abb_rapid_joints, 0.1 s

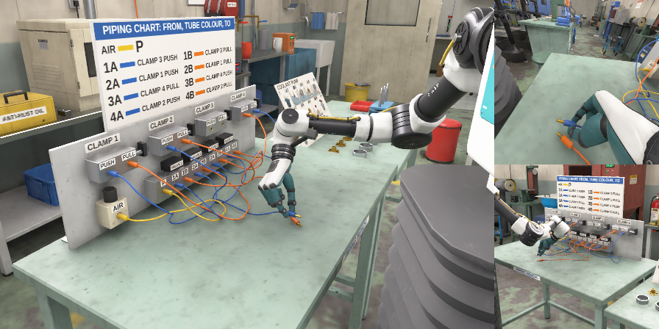R joints 2 47 94 91 -85 -37, 344 -330 42, -36 31 -88, 66 75 -1, 1, tips 16 34 124, 16 56 125, 6 45 63, -10 42 56, -22 42 51. Torso joints 389. Base. Camera 353 537 528, 10 -92 -38, -99 -11 1
MoveAbsJ [1.7,46.7,93.6,91.1,-84.5,-37.3], vmax, fine, tool0;
g_MoveTo 1.4;
Set_thumb [16.5,34.2,124.1];
Set_index [16.0,56.1,125.4];
Set_middle [6.4,45.1,62.7];
Set_ring [-10.0,42.5,55.9];
Set_little [-21.6,42.0,50.6];
Set_torso [389.4];
Set_base [0.0,0.0,0.0];

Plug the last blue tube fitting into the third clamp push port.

MoveAbsJ [-1.9,48.3,98.6,90.2,-75.1,-27.7], vmax, fine, tool0;
g_MoveTo 0.0;
Set_thumb [17.7,48.9,119.1];
Set_index [18.5,42.1,119.8];
Set_middle [6.3,45.1,63.2];
Set_ring [-10.5,42.0,56.6];
Set_little [-21.0,41.3,51.1];
